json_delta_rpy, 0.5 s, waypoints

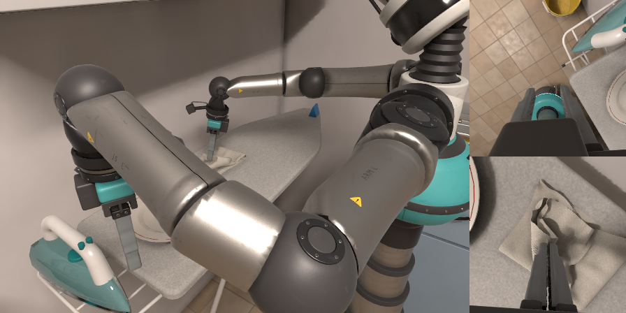R 569 -28 931, 16 11 -98, 51 -86 -2, 2. L 292 472 1098, 1 0 -100, 90 -45 0, 36. Camera -26 641 1435, 52 -70 -50, -81 -58 -3

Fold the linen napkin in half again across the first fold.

{"right": {"position": {"x": -13.7, "y": 21.2, "z": 3.2}, "rotation": {"roll": -1.6, "pitch": 1.3, "yaw": 17.9}, "grip": 0.00}, "left": {"position": {"x": -0.1, "y": 0.1, "z": -0.1}}}
